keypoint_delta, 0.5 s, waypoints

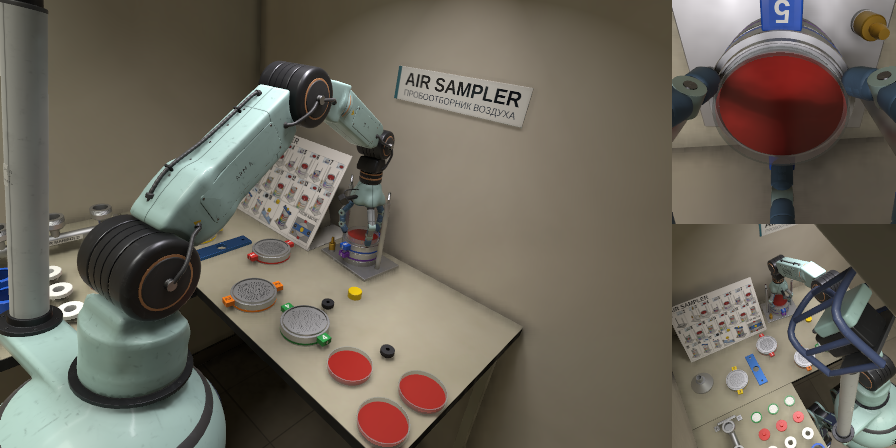R 126 496 991, 1 100 0, -18 0 98, 87, tips 0 -53 146, 44 24 146, -45 24 147. Base. Camera 586, 4 43 90, 99 -10 0

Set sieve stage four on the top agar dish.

R500501500502500489498499512t500496500i505505500m496505499 B500500500
